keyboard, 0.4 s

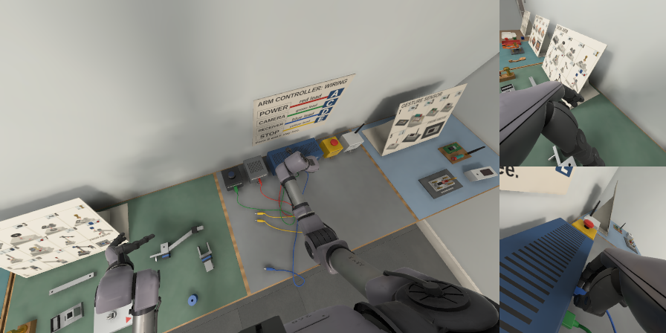R 290 804 371, 2 100 8, 94 -4 35, 11, tips 13 32 124, 21 58 125, 5 59 125, -12 42 56, -28 39 51. L -416 663 22, 11 79 60, 99 -15 2, 96, tips 15 12 123, 26 -105 124, 5 -106 125, -16 -106 122, -40 -102 103. Base. Head -18 65. Camera 1656, 0 91 42, 100 0 0

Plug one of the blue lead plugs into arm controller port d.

R> d6 f2 s14 x11 ring 0 1 0 little 0 1 0
